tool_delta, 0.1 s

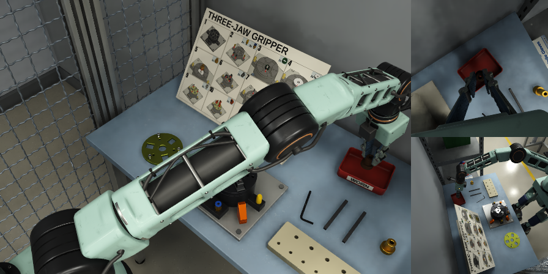R 437 773 643, 22 97 14, 53 0 -85, 20. Base. Camera 867, 0 74 67, 100 -1 0

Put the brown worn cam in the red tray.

R498500509500500500480 B500500500
